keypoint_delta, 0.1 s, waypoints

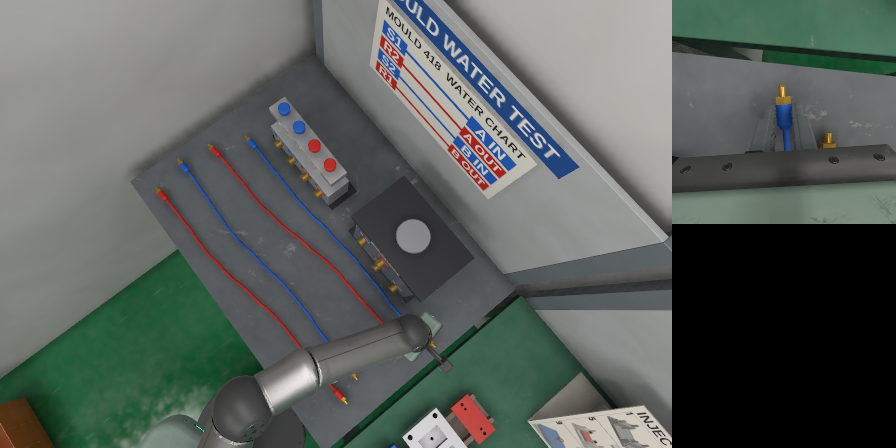R 237 1101 -76, 35 93 -12, -63 14 -76, 16. Camera 1137, 1 98 20, 100 -1 0

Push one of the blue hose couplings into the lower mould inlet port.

R489487471491502505518497525
